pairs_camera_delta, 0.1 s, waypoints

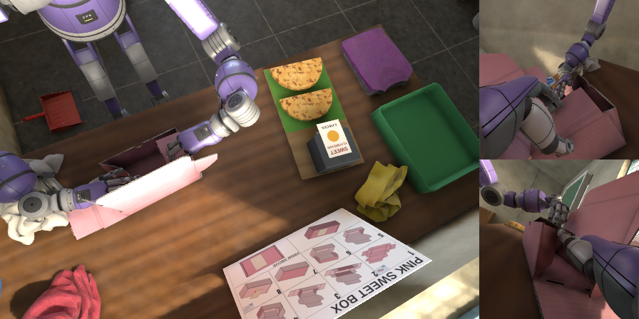R -356 80 829, 53 -4 85, 83 -19 -53, 29, tips 56 103 74, 26 141 100, 4 154 102, -18 144 98. L -162 -24 774, -43 43 79, 76 -30 57, 58, tips 15 -11 124, 24 -85 125, 6 -83 125, -10 -40 66. Base. Camera 843, 8 -27 -96

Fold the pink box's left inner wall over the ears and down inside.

R: position x=-1 y=+1 z=+6 rotation rx=+1.7 ry=-0.2 rz=+0.1 grip=+1 thumb thumb_x=+2 thumb_y=-1 thumb_z=+0 index index_x=+1 index_y=+2 index_z=-3 middle middle_x=+0 middle_y=-1 middle_z=+0 ring ring_x=+0 ring_y=+0 ring_z=+0 | L: position x=-4 y=+4 z=+8 rotation rx=+0.1 ry=+0.0 rz=+0.0 grip=+1 thumb thumb_x=+0 thumb_y=+0 thumb_z=+0 index index_x=+0 index_y=+2 index_z=+0 middle middle_x=+0 middle_y=-2 middle_z=+1 ring ring_x=+0 ring_y=+0 ring_z=+0 | base forward=+0 left=+0 turn_left=+0.0
